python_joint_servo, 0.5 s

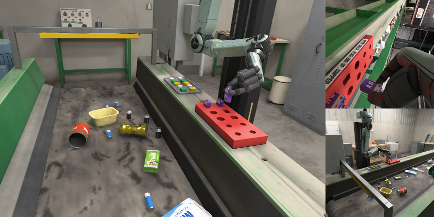R joints -107 -16 119 -61 -75 -2, 194 372 314, 86 -2 -51, 3 100 1, 9, tips 26 36 149, 21 74 150, 8 54 75, -13 52 67. Torso joints 791. Base. Camera 681 1051 590, -30 -86 -41, -95 30 5
arm.servo_j([-1.866, -0.278, 2.083, -1.062, -1.316, -0.041])
arm.gripper.move(0.009)
arm.move_thumb(0.026, 0.036, 0.149)
arm.move_index(0.021, 0.074, 0.150)
arm.move_middle(0.008, 0.054, 0.075)
arm.move_ring(-0.013, 0.052, 0.067)
torso.move(0.791)
base.move(0.000, 0.000, 0.000)

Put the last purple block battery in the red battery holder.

arm.servo_j([-1.887, -0.281, 1.994, -1.083, -1.284, 0.028])
arm.gripper.move(0.000)
arm.move_thumb(0.023, 0.047, 0.146)
arm.move_index(0.023, 0.060, 0.146)
arm.move_middle(0.008, 0.054, 0.076)
arm.move_ring(-0.013, 0.052, 0.066)
